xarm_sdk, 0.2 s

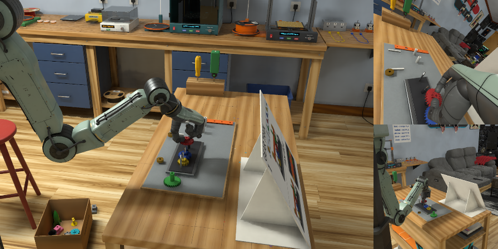R 591 -123 80, 2 4 -100, 100 -2 2, 8, tips 22 37 128, 24 73 131, 8 54 75, -13 51 68. Base. Camera -8 -1076 740, 47 75 -47, 85 -52 1
arm.set_servo_cartesian([591.0, -123.4, 79.6, 178.7, -2.4, 88.9])
arm.set_gripper_position(56)
arm.move_thumb(22.0, 37.0, 128.5)
arm.move_index(24.1, 73.1, 130.7)
arm.move_middle(8.2, 54.1, 75.5)
arm.move_ring(-13.3, 51.3, 67.5)
base.move(0.0, 0.0, 0.0)

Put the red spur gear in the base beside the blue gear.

arm.set_servo_cartesian([591.9, -124.7, 77.9, 178.6, -2.8, 88.9])
arm.set_gripper_position(0)
arm.move_thumb(22.5, 42.3, 126.4)
arm.move_index(24.2, 67.6, 127.6)
arm.move_middle(8.2, 53.7, 75.7)
arm.move_ring(-13.3, 50.5, 68.0)
base.move(-0.3, 0.0, 0.0)
